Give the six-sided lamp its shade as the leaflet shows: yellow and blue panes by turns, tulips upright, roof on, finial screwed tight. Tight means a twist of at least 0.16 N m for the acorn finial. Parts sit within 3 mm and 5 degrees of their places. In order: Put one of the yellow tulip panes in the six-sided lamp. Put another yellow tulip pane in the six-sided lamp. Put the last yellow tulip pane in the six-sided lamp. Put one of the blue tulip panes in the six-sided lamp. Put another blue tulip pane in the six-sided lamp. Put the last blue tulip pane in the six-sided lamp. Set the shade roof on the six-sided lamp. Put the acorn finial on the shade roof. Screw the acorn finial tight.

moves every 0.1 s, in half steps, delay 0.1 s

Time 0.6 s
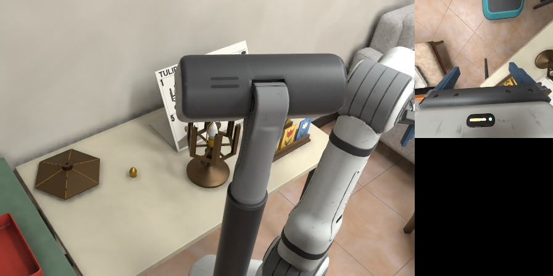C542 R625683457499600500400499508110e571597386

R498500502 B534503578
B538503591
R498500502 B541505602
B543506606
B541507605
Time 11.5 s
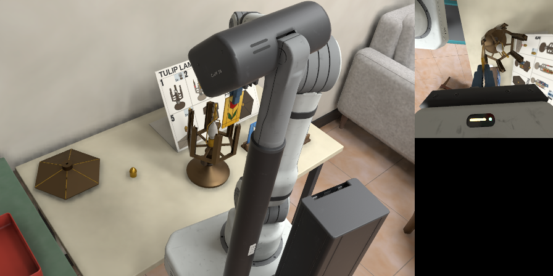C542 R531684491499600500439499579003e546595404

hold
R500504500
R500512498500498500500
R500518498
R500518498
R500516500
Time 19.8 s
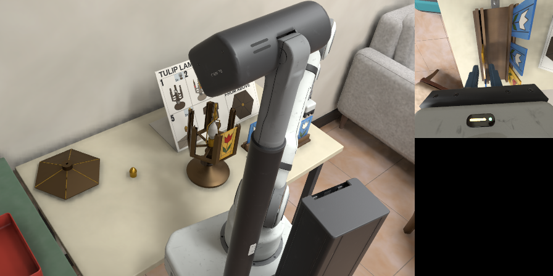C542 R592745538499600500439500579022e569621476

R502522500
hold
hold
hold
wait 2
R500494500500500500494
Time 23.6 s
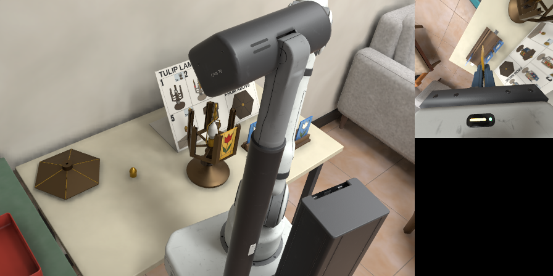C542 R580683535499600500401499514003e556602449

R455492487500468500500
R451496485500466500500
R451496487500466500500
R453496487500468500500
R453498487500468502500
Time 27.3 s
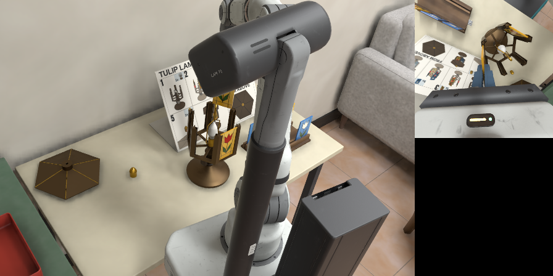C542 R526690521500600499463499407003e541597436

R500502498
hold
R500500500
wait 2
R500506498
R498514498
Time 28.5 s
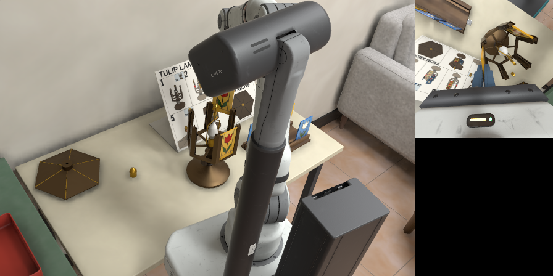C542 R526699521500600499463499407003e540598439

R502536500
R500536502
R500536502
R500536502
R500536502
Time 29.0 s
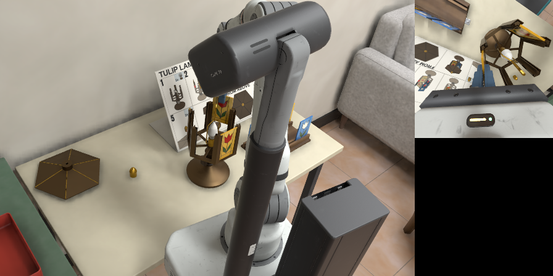C542 R526709521499600499463499407003e539600444

R500536502
R500532502
R500526502
R500520502
R500512502
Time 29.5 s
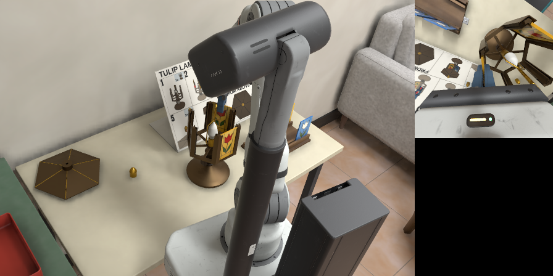C542 R526717521500600499463499407003e539601448

hold
hold
R500504502500500500519
R500502502
hold
hold
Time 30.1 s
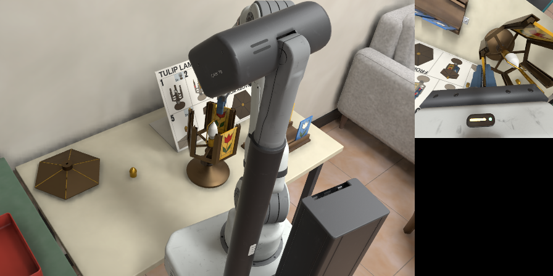C542 R526718521500600499463499407011e538602449

hold
hold
hold
hold
hold
R500480500
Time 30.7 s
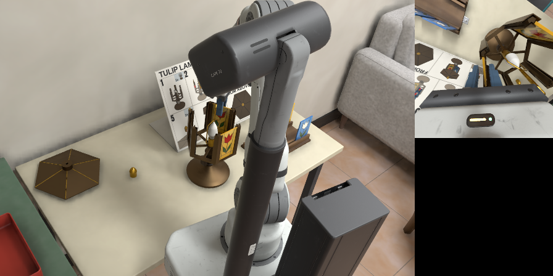C542 R526718521500600499463499407022e538602449

R502460500
R504442500500502500500
R508432499500506500500
R519436509500516500500
R529450520500528500500
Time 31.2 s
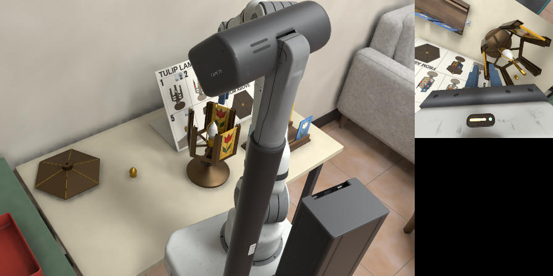C542 R528703522500600499458499409022e540599441

R536470528500534500500
R536486528500534500500
R538496525500534500500
R538500523500534498500
R536502524500534498500
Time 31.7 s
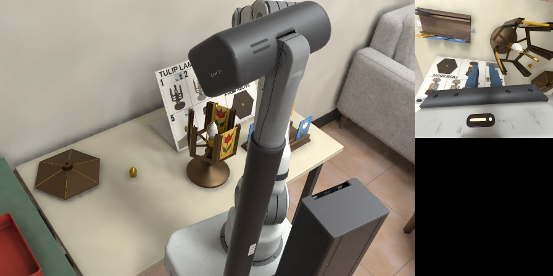C542 R537699528499600499433499426022e542600444

R536502524500534500500
R536502526500534500500
R536500526500534500500
R536502526500532500500
R538500523500532500500
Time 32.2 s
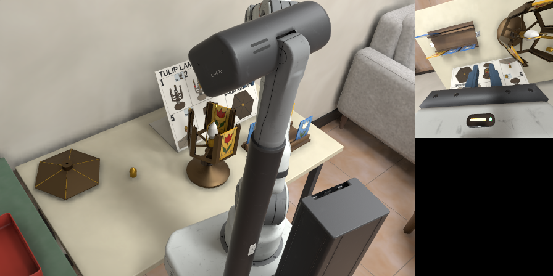C542 R548699536499600499412499453022e546602451

R538500523500534500500
R538498525502534500500
R538498525500534498500
R536498524500534498500
R534498526500534500500
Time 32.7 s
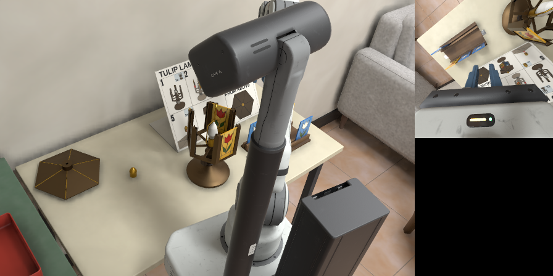C542 R558699543499600499401499484022e549605457

R536498524500534500500
R536500526500534500500
R536502528502534500500
R536502526502532500500
R536500524500532500500
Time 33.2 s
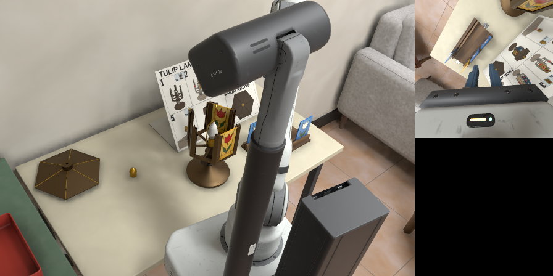C542 R567699549499600500401499513022e553608462

R536500524500534500500
R536502526500534500500
R536500524500534498500
R538500523500534498500
R538500523500534500500
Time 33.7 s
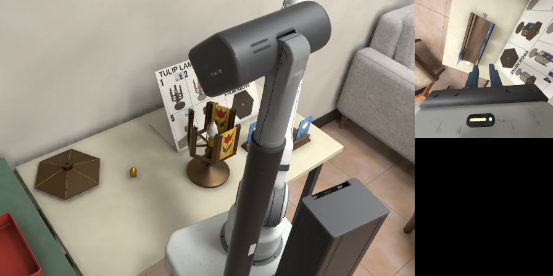C542 R577699556500600500410500544022e557612468

R540502523500534500500
R538504525502534500500
R536510528502532500500
R538526527500532500500
R538544525500530500500
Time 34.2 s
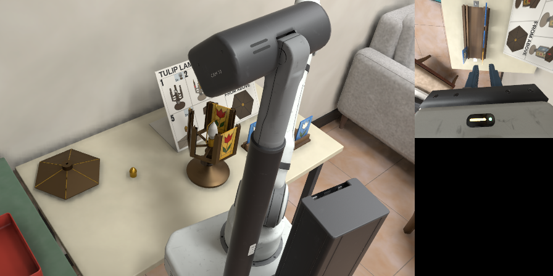C542 R587701563499600501429499570022e562618475

R529568520500520500500
R523586514500510500500
R517594511
R513590509
R506588506
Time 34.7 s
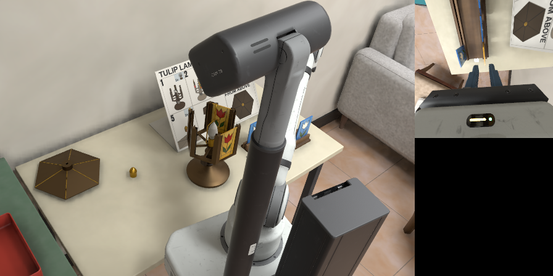C542 R594724568499600500438499579022e568630486

R504590504
R502588502
R500582500
R498564500
R496546502
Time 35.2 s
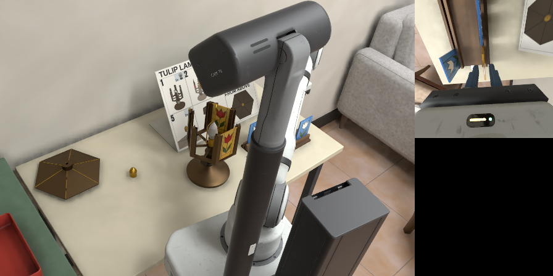C542 R595746568499600500438499579022e570638491

R498524500
hold
R500498500
hold
hold
hold
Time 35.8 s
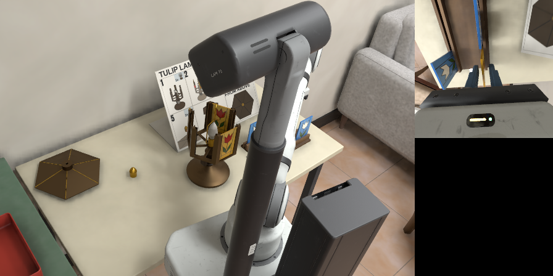C542 R594750569499600500438499579022e571641493

R502498500500500500494
hold
R502500502
R502500502500500500494
hold
R500498500500500500497
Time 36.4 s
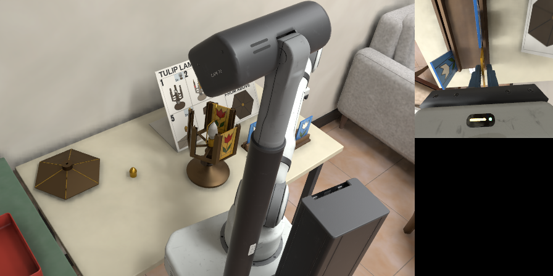C542 R595750569499600500438499579011e571642493

hold
R500500500500500500497
hold
hold
hold
R500482500
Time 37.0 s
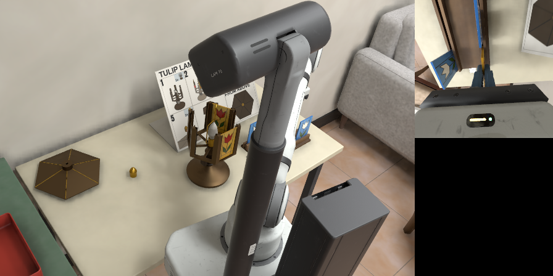C542 R595750569499600500438500579004e571642493

R500462502502500500504
R502438502
R502422502
R504408502
R504404502
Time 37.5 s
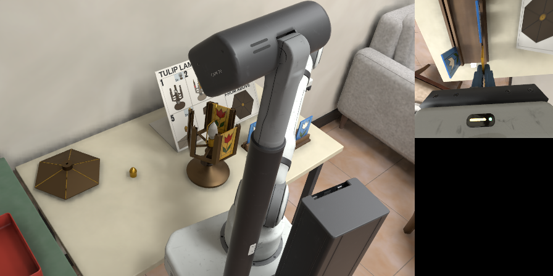C542 R595738569499600501438499579004e570636490

R500404498498498500500
R498404494498496500500
R497406492500492500500
R495410488500488500500
R491412489500484500500
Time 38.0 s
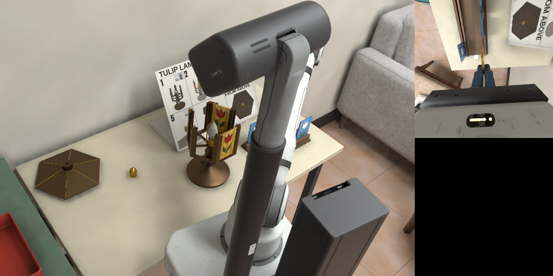C542 R595712568499600501436499577004e568627483

R487410489500482500500
R485408489500482500500
R479410485500480500500
R463420481500478500500
R444434472498478500500
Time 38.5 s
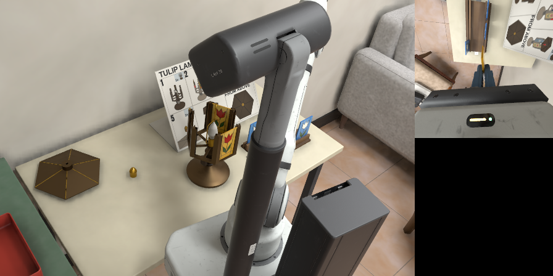C542 R591687565499600501424499565004e564620476

R427454465498478500500
R415474460500478500500
R413486456500478500500
R416490452500480500500
R421492453500480502500
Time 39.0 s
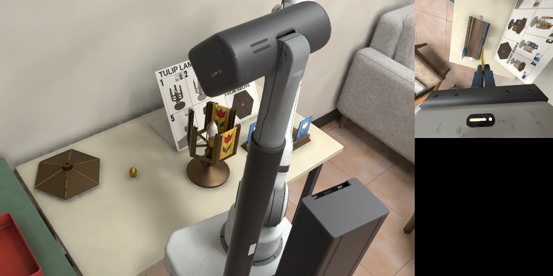C542 R571676555500600501412500547004e554609464

R421490453498480502500
R419490456498480500500
R417490460500480500500
R417490460500480500500
R417492458500480502500
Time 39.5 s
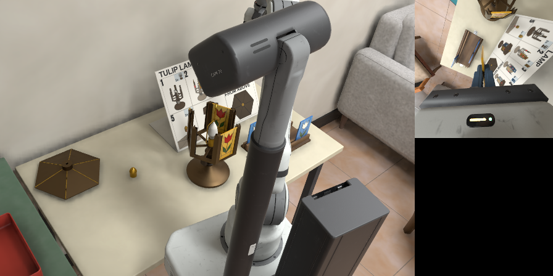C542 R549674543500600500404500530004e546602450

R417494460498480502500
R419496460498480500500
R419496458500480500500
R421494453500480502500
R424492447500480502500
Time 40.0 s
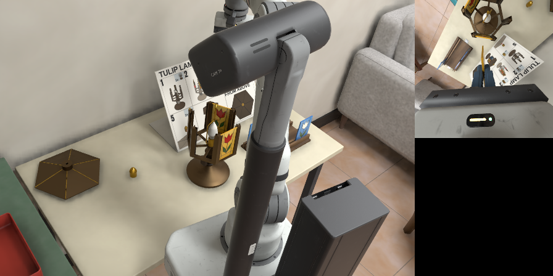C542 R526673532500600500401500511004e540599440

R430494441500480500500
R441498430498482500500
R452504421498484502500
R460514421500486502500
R465528424500488500500
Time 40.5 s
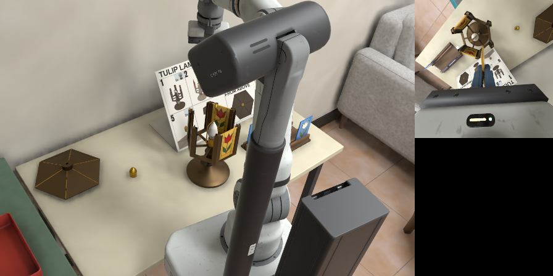C542 R509672514499600500400499493004e539596428

R474548448498492500500
R486564475498496500500
R494560494
R498544502
R500522502
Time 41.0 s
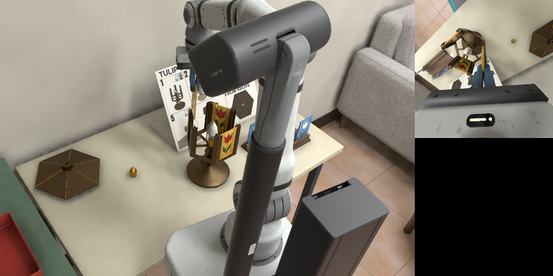C542 R503685502500600500401500486004e540595423

hold
hold
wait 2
R500500498500498500500
R498502498
hold
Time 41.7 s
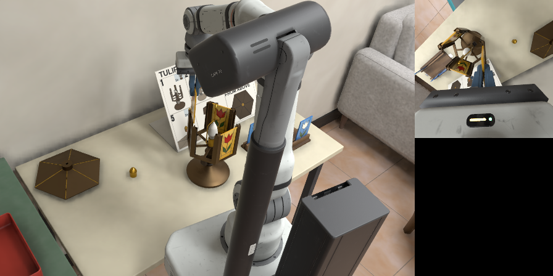C542 R503688502500600500401499486004e539595424

hold
hold
R500502498
R500504498
hold
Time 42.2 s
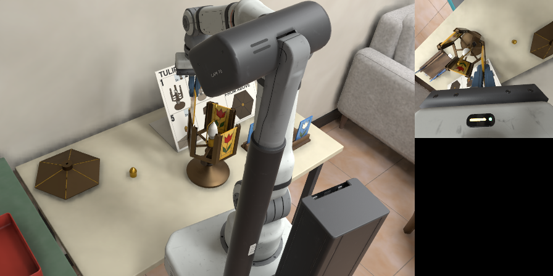C542 R502689502500600500401499486004e539595424

hold
hold
R500502498
R500506498
R498508498
R498508500
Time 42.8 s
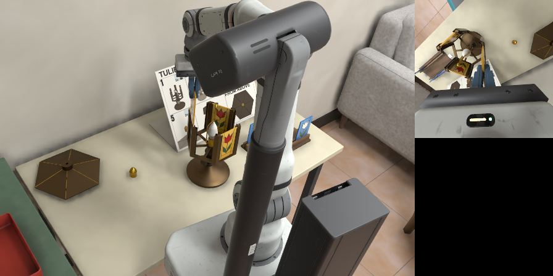C542 R502690502500600500401500486004e539595424

R498506500
R500504500
hold
hold
hold
R498508500
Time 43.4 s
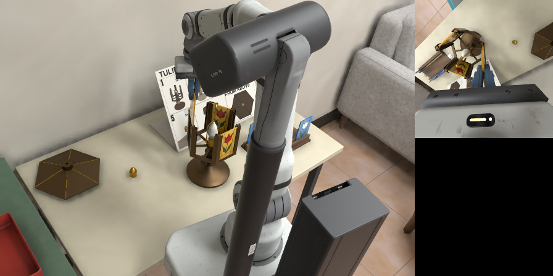C542 R502691502500600500401500486004e539596425

R498516500
R498524500
R498530500
R500534500
R500536498
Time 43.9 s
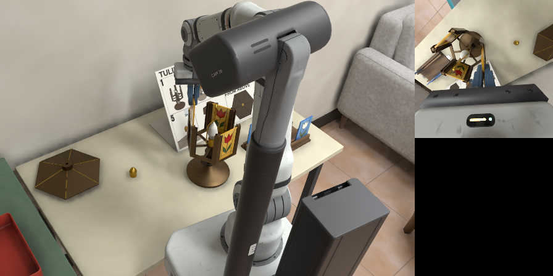C542 R502697502500600500401500486004e538596427

R500538498
R500538496
R500538496
R500538496
R500536494
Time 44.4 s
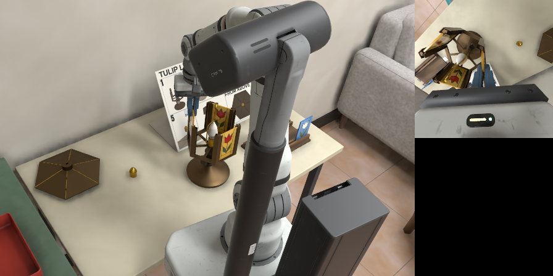C542 R502708502500600501401500486004e536597431

R498536494
R498534494
R498532494
R500526494
R500520496
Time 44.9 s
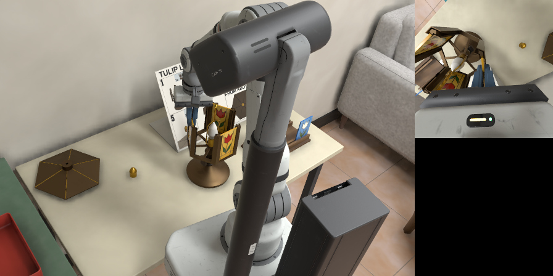C542 R502717502500600500401500486004e533598436

R500510496
hold
hold
hold
R500506496500500500518
R502504496
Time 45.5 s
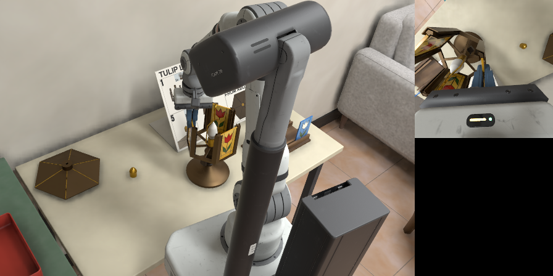C542 R502718502500600500401500486004e533599438

hold
hold
hold
R498482502
R498462502
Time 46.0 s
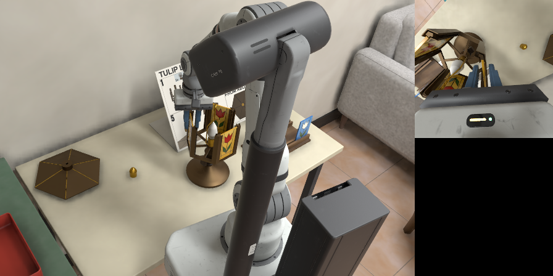C542 R502719501500600500401500485022e533599438

R500442502
R502430502
R504418502500502500500
R506416504500506500500
R518424521500514500500
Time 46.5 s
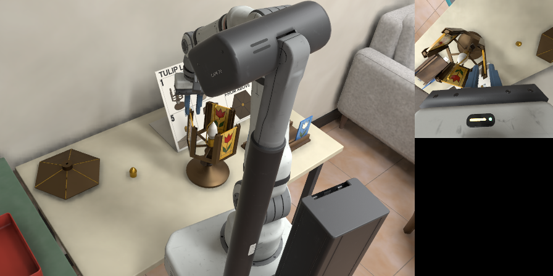C542 R502702502499600500401499486022e537596429

R529440542498524500500
R536466556498530500500
R538488559500532500500
R542498557500532500500
R550498553500532498500
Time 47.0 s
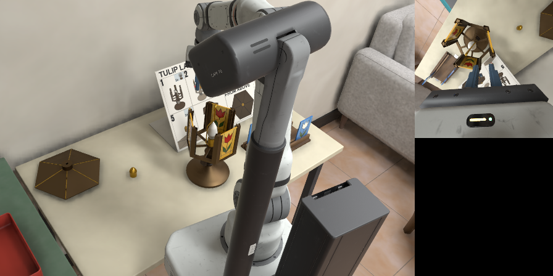C542 R510689513499600500400499508022e539597431

R555500546500532498500
R559504542502532500500
R565510538502532500500
R571516533500532500500
R573518533500532498500
